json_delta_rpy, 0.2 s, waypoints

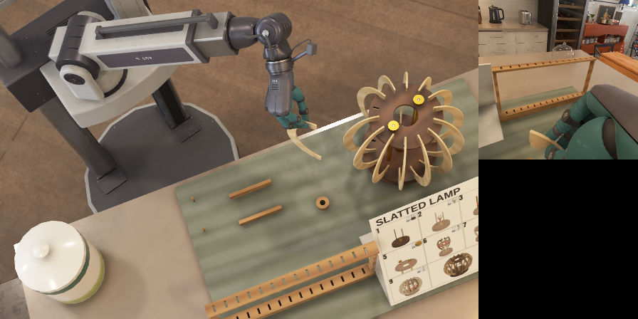R 574 321 1211, 48 22 -85, 48 -87 5, 0, tips 15 41 121, 23 56 121, 6 55 122, -8 29 64, -17 31 56. Base. Camera 1195 -48 2714, -39 12 -91, 57 81 -14

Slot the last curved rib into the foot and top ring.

{"arm": {"position": {"x": -13.0, "y": 35.0, "z": 0.9}, "rotation": {"roll": -0.1, "pitch": -0.1, "yaw": 4.0}, "thumb": {"thumb_x": 0.3, "thumb_y": 10.6, "thumb_z": -4.7}, "index": {"index_x": -0.5, "index_y": -3.2, "index_z": -1.1}, "middle": {"middle_x": -0.2, "middle_y": -5.4, "middle_z": -2.3}, "ring": {"ring_x": -0.4, "ring_y": 0.1, "ring_z": -0.7}, "little": {"little_x": 0.6, "little_y": 0.2, "little_z": 0.7}}, "base": {"forward": 0.0, "left": -0.1, "turn_left": 0.0}}
